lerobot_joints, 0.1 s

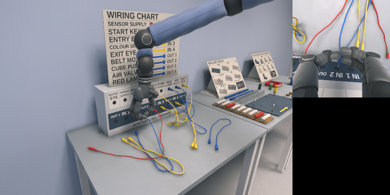R joints 80 41 -105 94 -67 -12 65, 773 -258 101, 6 0 -100, 23 97 1, 0, tips 0 -12 158, 15 6 159, -15 11 160. Torso joints 848. Base. Camera 294 329 493, 58 -74 -36, -79 -61 -1
{"j1.pos": 80.3, "j2.pos": 40.7, "j3.pos": -105.1, "j4.pos": 94.0, "j5.pos": -67.2, "j6.pos": -11.7, "j7.pos": 65.4, "grip.pos": 0, "thumb_x.pos": 0.0, "thumb_y.pos": -12.1, "thumb_z.pos": 158.4, "index_x.pos": 15.2, "index_y.pos": 5.7, "index_z.pos": 158.8, "middle_x.pos": -15.2, "middle_y.pos": 10.6, "middle_z.pos": 160.2, "t1.pos": 847.7, "forward.pos": 0.0, "left.pos": 0.0, "turn_left.pos": 0.0}

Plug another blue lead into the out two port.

{"j1.pos": 80.6, "j2.pos": 43.2, "j3.pos": -105.4, "j4.pos": 94.8, "j5.pos": -67.3, "j6.pos": -11.6, "j7.pos": 61.7, "grip.pos": 0, "thumb_x.pos": 0.0, "thumb_y.pos": -1.1, "thumb_z.pos": 152.3, "index_x.pos": 15.2, "index_y.pos": 0.3, "index_z.pos": 155.7, "middle_x.pos": -15.2, "middle_y.pos": -0.4, "middle_z.pos": 155.2, "t1.pos": 847.7, "forward.pos": 0.1, "left.pos": 0.0, "turn_left.pos": 0.0}
